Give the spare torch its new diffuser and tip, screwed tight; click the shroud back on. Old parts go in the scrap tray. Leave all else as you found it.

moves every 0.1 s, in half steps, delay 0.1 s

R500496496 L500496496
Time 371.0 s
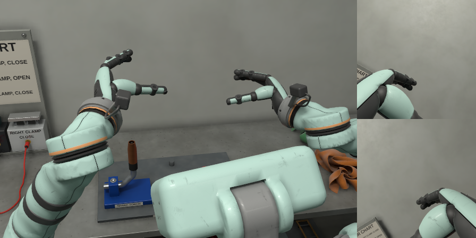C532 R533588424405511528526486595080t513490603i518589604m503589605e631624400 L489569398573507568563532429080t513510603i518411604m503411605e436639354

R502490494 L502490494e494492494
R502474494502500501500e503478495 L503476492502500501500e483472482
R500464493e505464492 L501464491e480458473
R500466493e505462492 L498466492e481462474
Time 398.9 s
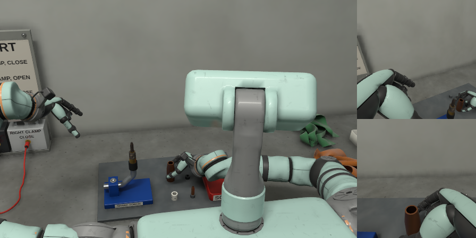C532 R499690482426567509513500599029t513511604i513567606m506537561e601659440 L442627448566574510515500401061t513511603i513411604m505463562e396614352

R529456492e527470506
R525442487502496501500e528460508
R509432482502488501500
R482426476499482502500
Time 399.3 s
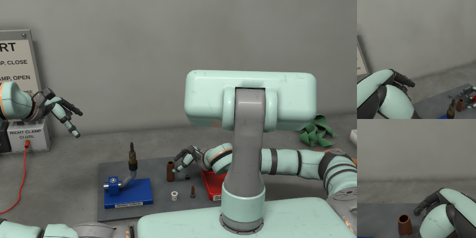C532 R504682480426567509512500599029t513511604i513568606m506537562e607653441 L442626448566574510515500401061t513511603i513411604m505463562e396614352

R462422473499480502500
R456420472499478502500
R459420471501476503500e478444516
R459420471501476503500e474444514
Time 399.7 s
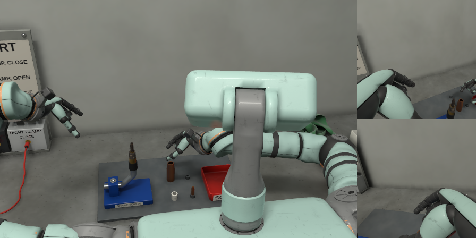C532 R497665475425566498497500600029t513511604i513568606m506537562e605643444 L442627448566574510515499401061t513511603i513411604m505463562e396614352

R457426470499478502500e468450513
R453434470499480502500e460458510
R451456476501484503500e460476507
R455488481501492503500e459496505
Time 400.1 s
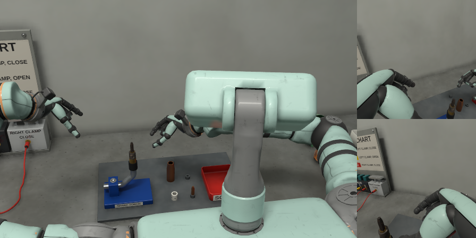C532 R487650468426565485480500598029t513511604i513568606m506537562e598631447 L442627448566574510515500401061t513511603i513411604m505463562e396614352

R470506488
R490502494
R502498497
hold
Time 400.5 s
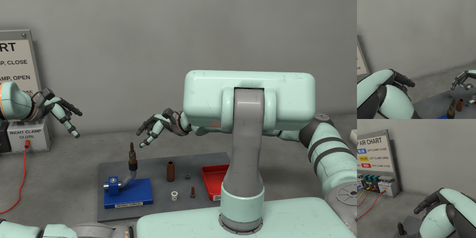C532 R479649465426565482477500597029t513511604i513568606m506537562e591631448 L442627448566574510515499401061t513511603i513411604m505463562e396614352

hold
Rt500499500i500502500m500500501
Rt500495501i501507501m499500510
Rt500488501i504514500m498509528
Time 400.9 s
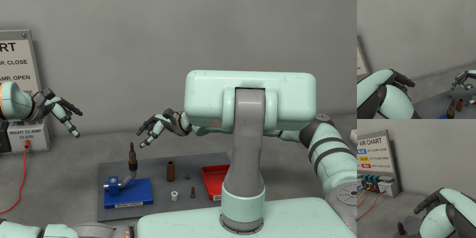C532 R479649465426564482477500597030t513510604i513569606m505537563e592631448 L442627448566574510515500401061t513511603i513411604m505463562e396614352

Rt500483500i505518499m499535540
Rt500484498i506514498m500547532
Rm502540516
Rm502525502
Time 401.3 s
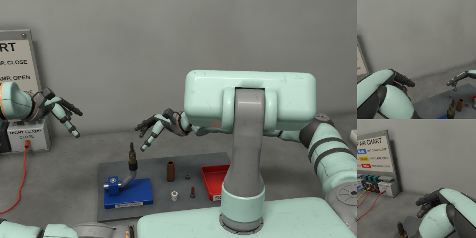C532 R479649465426564482477500597075t513492604i519588605m504573605e592631448 L442627448566574510515500401061t513511603i513411604m505463562e396614352

hold
hold
R492510495t500505501i500495501m500494500
R479522491t500511501i500489501m500488500
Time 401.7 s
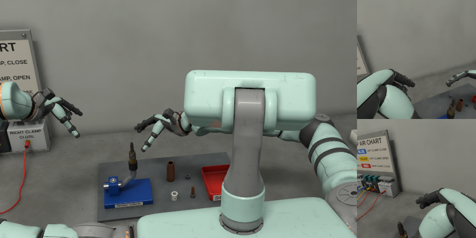C532 R479649465425564482477500597080t513490603i520589604m506589605e592631448 L442627448566574510515500401061t513511603i513411604m505463562e396614352

R477522492t500514501i500487501m500488500
R481518493500502500500t500512500i500489500m500489500
R492510495t500511500i500490500m500488500
Rt500512500i500490500m500488500
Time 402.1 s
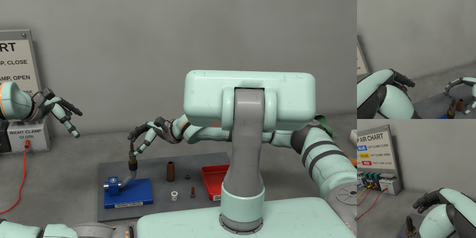C532 R474655464426564482477500597057t513505605i520574606m505574605e587635448 L442627448566574510515499401061t513511603i513411604m505463562e396614352

Rt500513500i500490500m500488500
Ri500490500m500495500
Rt500503500i500494500m500495500
Rt500503500i500493500m500494500
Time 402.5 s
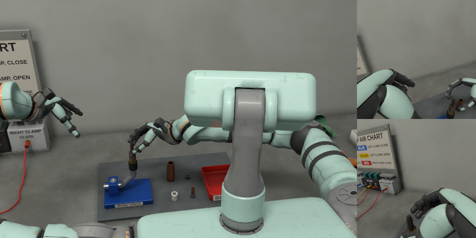C532 R474655464425564483478500597032t513517605i520562606m505562606e586635448 L442626448566574510515500401061t513511603i513411604m505463562e396614352

Rt500503500i500493500
Rt500504500i500493500m500494500
Rt500505500i500493500m500494500
Rt500505500i500493500m500494500
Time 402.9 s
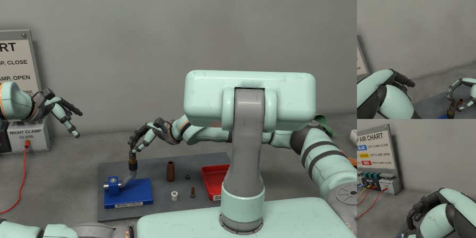C532 R474655464425564483478500597021t513520605i520554606m505556606e586635448 L442627448566574510515500401061t513511603i513411604m505463562e396614352

Rt500505500i500493500m500494500
Rt500505500i500493500m500494500
Rt500505500i500497499m500494500
Rt500506500m500494500
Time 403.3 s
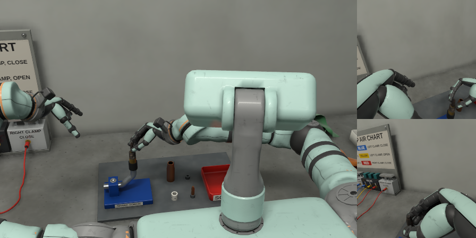C532 R474655464425564483478500597009t513526605i520548607m505548606e586635448 L442627448566574510515500401061t513511603i513411604m505463562e396614352

Rt500506500m500498500
R500496496500492500500t500506498i499494498m500496498
R501498498500478500500t502521491i497486495m499489493
R500498500500468500500t504533481i495479490m498481488
